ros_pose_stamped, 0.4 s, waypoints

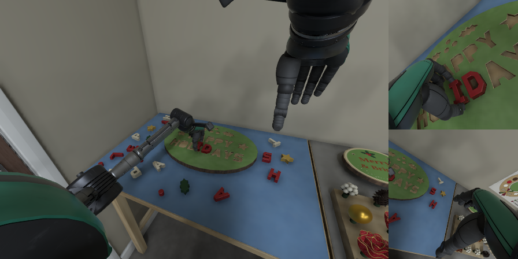R 425 67 381, 0 0 -100, 100 0 0, 96, tips 15 -12 123, 21 106 124, 4 106 125, -13 107 122, -28 104 102. L 619 383 40, 0 0 -100, -99 -15 0, 29, tips 15 -15 124, 16 -75 125, 6 -45 63, -10 -43 56, -22 -41 51. Base. Head 33 29. Camera 113 50 520, 69 48 -55, 55 -84 -5
right_pose: {position: {x: 0.4255, y: 0.0669, z: 0.3807}, orientation: {x: -0.707, y: -0.707, z: 0.002, w: 0.000}}
right_gripper: {position: 0.0960}
right_thumb: {thumb_x: 0.0149, thumb_y: -0.0119, thumb_z: 0.1231}
right_index: {index_x: 0.0211, index_y: 0.1056, index_z: 0.1242}
right_middle: {middle_x: 0.0039, middle_y: 0.1062, middle_z: 0.1253}
right_ring: {ring_x: -0.0126, ring_y: 0.1067, ring_z: 0.1216}
right_little: {little_x: -0.0282, little_y: 0.1043, little_z: 0.1022}
left_pose: {position: {x: 0.6192, y: 0.3827, z: 0.0398}, orientation: {x: -0.758, y: 0.652, z: -0.001, w: 0.001}}
left_gripper: {position: 0.0293}
left_thumb: {thumb_x: 0.0153, thumb_y: -0.0154, thumb_z: 0.1241}
left_index: {index_x: 0.0155, index_y: -0.0747, index_z: 0.1253}
left_middle: {middle_x: 0.0061, middle_y: -0.0447, middle_z: 0.0627}
left_ring: {ring_x: -0.0100, ring_y: -0.0428, ring_z: 0.0557}
left_little: {little_x: -0.0217, little_y: -0.0414, little_z: 0.0510}
base: {forward: 0.0000, left: 0.0000, turn_left: 0.000}
head: {pan: 0.580, tilt: 0.511}

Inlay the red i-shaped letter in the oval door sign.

right_pose: {position: {x: 0.4254, y: 0.0668, z: 0.3807}, orientation: {x: -0.707, y: -0.707, z: 0.002, w: 0.000}}
left_pose: {position: {x: 0.6196, y: 0.3824, z: 0.0331}, orientation: {x: -0.758, y: 0.652, z: -0.001, w: 0.001}}
left_gripper: {position: 0.0144}
left_thumb: {thumb_x: 0.0165, thumb_y: -0.0292, thumb_z: 0.1221}
left_index: {index_x: 0.0165, index_y: -0.0615, index_z: 0.1223}
left_ring: {ring_x: -0.0101, ring_y: -0.0431, ring_z: 0.0552}
left_little: {little_x: -0.0214, little_y: -0.0414, little_z: 0.0511}
